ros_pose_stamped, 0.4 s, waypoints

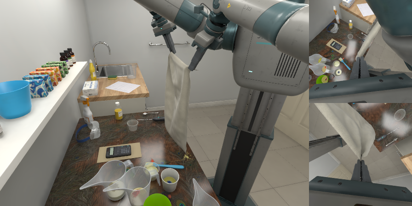R -38 -509 1330, -29 29 -91, -11 -96 -27, 3. L 218 -280 1330, -28 -44 -85, -96 15 23, 3. Camera 862 -38 1508, -73 -50 -46, -56 83 0
right_pose: {position: {x: -0.0383, y: -0.5089, z: 1.3299}, orientation: {x: -0.977, y: 0.034, z: 0.155, w: 0.145}}
right_gripper: {position: 0.0029}
left_pose: {position: {x: 0.2180, y: -0.2796, z: 1.3295}, orientation: {x: 0.646, y: -0.714, z: 0.073, w: 0.261}}
left_gripper: {position: 0.0028}

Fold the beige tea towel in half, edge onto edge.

right_pose: {position: {x: -0.0581, y: -0.4898, z: 1.3714}, orientation: {x: -0.975, y: 0.037, z: 0.160, w: 0.152}}
right_gripper: {position: 0.0000}
left_pose: {position: {x: 0.2055, y: -0.2669, z: 1.3703}, orientation: {x: 0.648, y: -0.716, z: 0.069, w: 0.251}}
left_gripper: {position: 0.0048}
